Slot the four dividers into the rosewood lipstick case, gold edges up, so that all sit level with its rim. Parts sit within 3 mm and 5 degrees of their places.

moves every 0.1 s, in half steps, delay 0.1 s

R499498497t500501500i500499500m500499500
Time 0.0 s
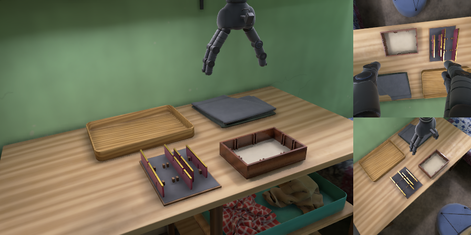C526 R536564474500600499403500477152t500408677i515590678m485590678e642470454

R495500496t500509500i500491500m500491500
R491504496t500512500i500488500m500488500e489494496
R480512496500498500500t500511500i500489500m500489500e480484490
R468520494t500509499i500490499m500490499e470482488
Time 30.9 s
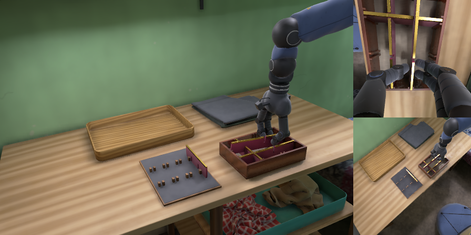C526 R570632477496600505462494592013t500482676i515517678m485517678e673505465

R499472497
R499456497
R499448497e503470493
R499446497e501470492
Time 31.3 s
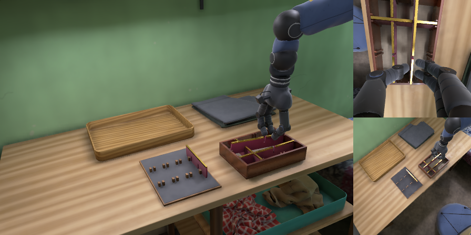C526 R570625477496600505462494592013t500482676i515517678m485517678e674500463

R499456497e505478493
R501474498
R504486501497500503500
R507492503495500509500t500499501
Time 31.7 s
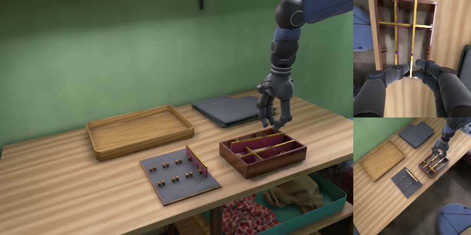C526 R570618477495600504462494592013t500482676i515517678m485517678e676497462

R510496502495500509500
R509498499495500507500
R503500499
R499504497499500502500
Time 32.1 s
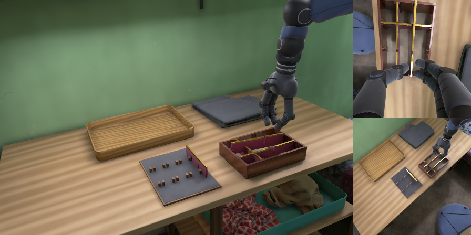C526 R572618478490599501462495592014t500481677i515517678m485517678e682499462

R499512497
R499522497
R498528499
R498530499
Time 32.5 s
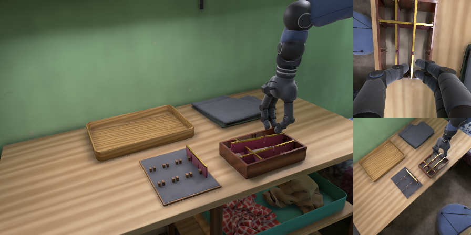C526 R572623478489599501462495592014t500481677i515517678m485517678e682503462

R499528497e500520504
R500528496e499516504
R499524497t500506500i500495500m500495500
R499514497
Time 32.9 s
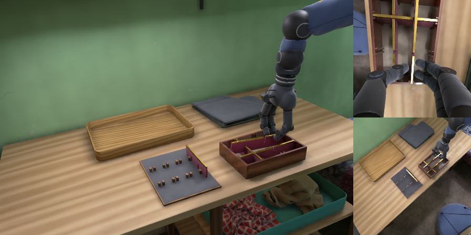C526 R572629478489599501462495592013t500481677i515517678m485517678e681506463

R499506497t500506500i500495500m500495500
Rt500506500i500495500m500495500
Rt500506500i500499500m500499500
Rt500505497i500496498m500496498
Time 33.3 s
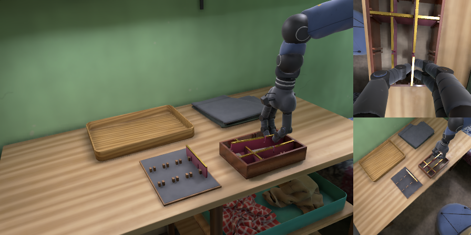C526 R572631478489599501462495592002t500489678i515513679m485513679e681507463

Rt500511493i500490495m500490495
R497496497t500517490i500485493m500484493
R497492497501500496500
R497482497505500493500i500486494
R494474498506500490500
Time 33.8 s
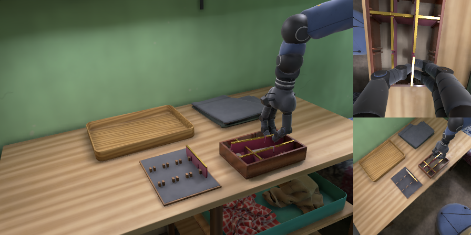C526 R572630478491600502462495592000t500490676i515511677m485511678e679505464

R496470499504500489500
R496468499504500491500
R499466497e484474496
R499464497
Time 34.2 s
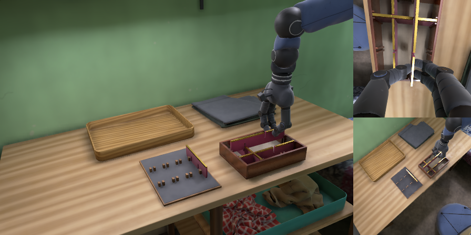C526 R572623478498600505462494592000t500490676i515511677m485511677e674499463

R499468497
R499478497
R498486499
hold
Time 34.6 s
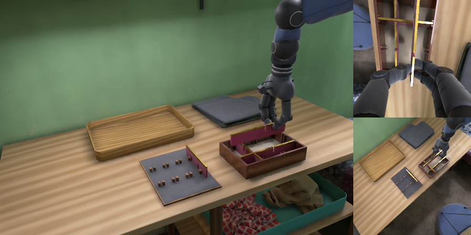C526 R572618478498600505462494592000t500490676i515511677m485511677e675496462

hold
hold
hold
R498502495503500497500
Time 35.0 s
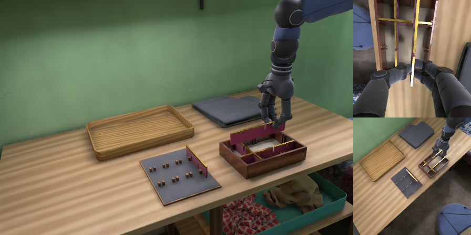C526 R572618478498600505462495592000t500490676i515511677m485511677e675496462

R497508492508500497500
R496510494507500494500
R499508497505500493500
R499510497
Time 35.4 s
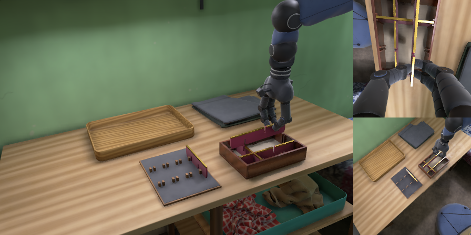C526 R571621478502600509461492592000t500490676i515511677m485511677e670496463

R499514497
R497512497
R497510497499500504500
R499510497497500507500
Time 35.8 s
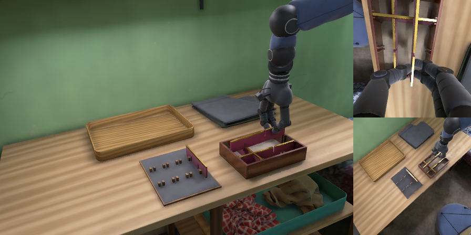C526 R571624477500600509461492592000t500490676i515511677m485511677e670498463

R501510498496500509500
R503510499
R503510499
R501514498e504510501
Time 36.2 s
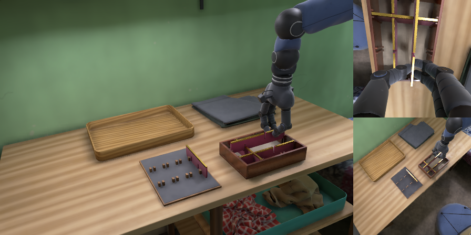C526 R572627478497600507462492592000t500490676i515511677m485511677e674502464

R501520498499500502500e506514502
R499522497
R499522497t500512495i500489496m500489496
R497516497t500504499i500496499m500496499
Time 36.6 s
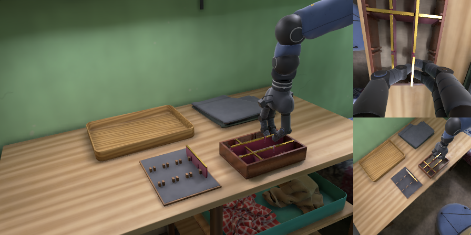C526 R572632478496600507462492592000t500490676i515511678m485511678e674504464

R497508497t500499500i500501500m500501500
R497502497t500498500i500502500m500502500
Rt500497499i500503499m500503499
Rt500496500i500504500m500504500
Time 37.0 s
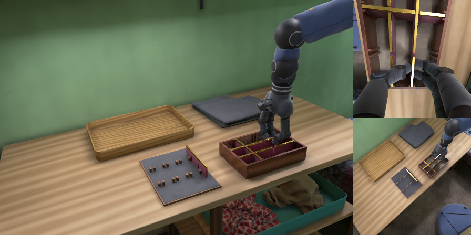C526 R572633477496600507462492592004t500487676i515514678m485514678e674506465

Rt500497500i500503500m500503500
R499496497t500497500
R499488497t500497500
R498476499i500501500m500501500
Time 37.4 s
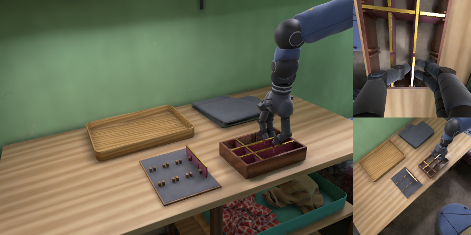C526 R571633477496600507462492592011t500483676i515517678m485516678e674505465

R498460499
R497450497501498498500e505470493
R483456489501488498500e487470495
R463470479501476498500e472480500
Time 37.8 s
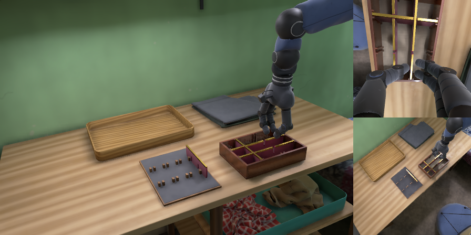C526 R570624477496600507458492590013t500482676i515517678m485517678e674499463

R436486466501458498500e447490505
R412494457501440498500e427488506
R398496448501430498500e406490504
R393496443501426498500e403490501
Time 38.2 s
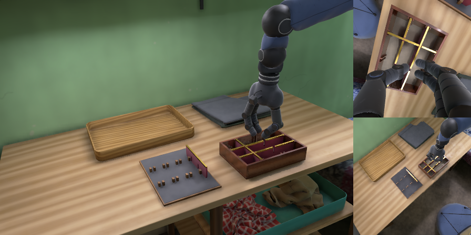C526 R553622468495600505425492566013t500482676i515517678m485517678e657496464

R391496445500424500500e398492497
R391496445499424497500e398488493
R391496445499424497500e391490488
R393498444498424499500e391492481
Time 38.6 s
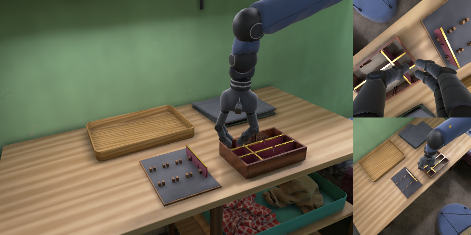C526 R529622456494600501401494513013t500482676i515517678m485517678e633492462

R398498448500428500500e397490477
R409498454500438500500e407490475
R434496466500454500500e431496480
R459498478500472500500e458500488
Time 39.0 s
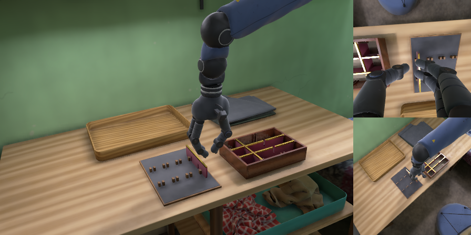C526 R510622446495600498406495467013t500482676i515517678m485517678e613489456

R483498489500488500500
hold
hold
hold
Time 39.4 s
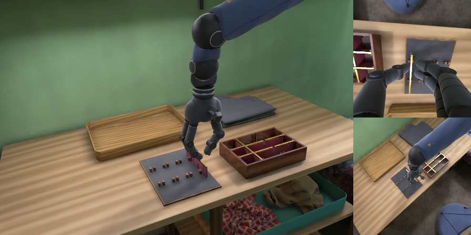C526 R507622445495600498408495462013t500482676i515517678m485517678e610489455

hold
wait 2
R500500500
hold
R499498497
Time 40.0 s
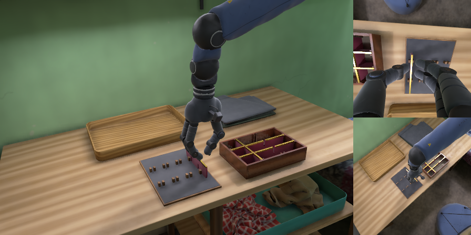C526 R508622445495600498408495462013t500482676i515517678m485517678e610489455

hold
R499500497
R498506499
R498514499
R499524497
R499530497
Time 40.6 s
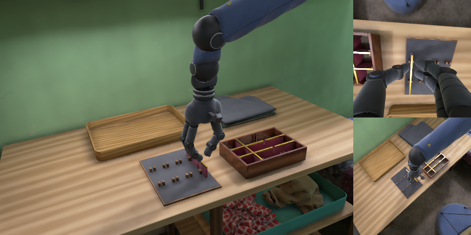C526 R508624445495600498408495462013t500482676i515517678m485517678e610492456

R499530497
R499526497t500503500i500496500m500496500
R499516497
R499508497t500503500i500496500m500496500
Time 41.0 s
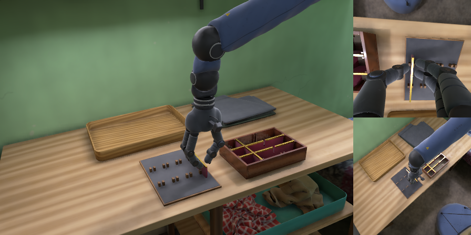C526 R508631445495600498407495462010t500483676i515516678m485516678e609496457

Rt500503501i500495500m500495500
Rt500503501
Rt500504500i500495500m500495500
Rt500500499i500495500m500499500
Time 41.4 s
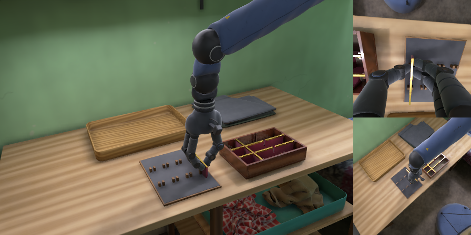C526 R508632445495600498408495462003t500486677i515511678m485511678e609496457

R499492497t500507497i500495498m500495498
R499484497t500514493i500491495m500490495
R499466497t500521490i500487493m500486493e504480495
R499446497t500519491e507466492
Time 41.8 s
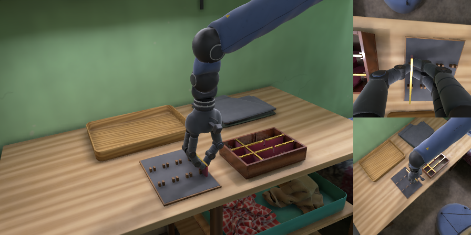C526 R508630445495600498408495462000t500487676i515510678m485510678e609494456

R499436497498498499500e512462492
R502440501498496499500e512466492
R509454505500484500500
R519474512500466500500
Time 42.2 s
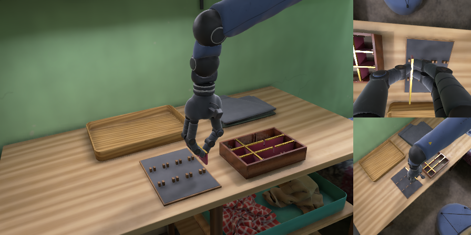C526 R508617445495600497409494459000t500488676i515510677m485510678e613485454

R531488520501446498500
R541496527499428497500e517472494
R546498531498418499500e521464491
R550498532500414500500e520462488
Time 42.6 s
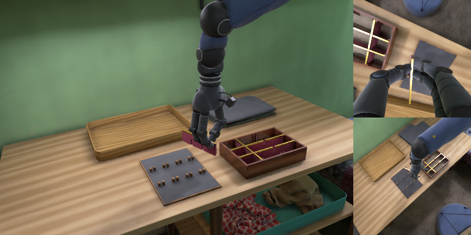C526 R516615451497600495436494423000t500488676i515510677m485510678e617478453

R550498530500414500500e516462487
R549498530501414498500
R548496531501414498500
R548498531500414500500e507464483
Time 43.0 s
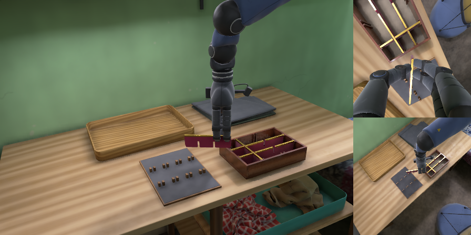C526 R528615459501600494504494400000t500488676i515510677m485510678e620469450

R550498532500414500500e504462480
R550496532501414498500
R549496530501412498500
R548496531500412500500e500466478
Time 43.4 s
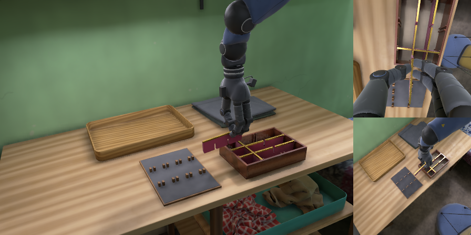C526 R539615466504600496565494424000t500488676i515510677m485510678e621460445

R550498532500414500500e500466478
R550498530500414500500e499470480
R550498530500414500500e499472480
R550500530500414500500e496476481
